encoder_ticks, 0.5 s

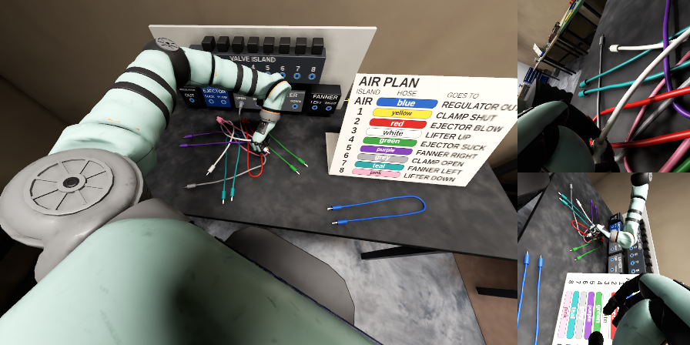R joints 19 144 -16 131 -12 36 78, 363 -271 292, 33 -9 -94, 25 97 0, 13, tips 14 22 90, 14 58 91, 5 36 62. L joints 83 53 -98 82 -91 107 -10, 421 227 31, -3 -20 -98, 99 -16 0, 0, tips 15 -35 91, 16 -41 92, 5 -33 57. Torso joints 275. Base. Head 30 56. Camera 100 35 535, 40 28 -87, 50 -87 -5
2260,3684,1871,3542,1915,2452,2938,13,14,22,90,14,58,91,5,36,62,2989,2650,938,2978,1013,3266,1930,0,15,-35,91,16,-41,92,5,-33,57,275,0,0,2048,2388,2685

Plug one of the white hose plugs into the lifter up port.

2260,3684,1871,3542,1915,2453,2938,13,14,22,90,14,58,91,6,36,62,2947,2680,1005,2959,1081,3213,2023,0,17,-50,79,19,-27,80,5,-32,58,275,0,0,2048,2388,2685
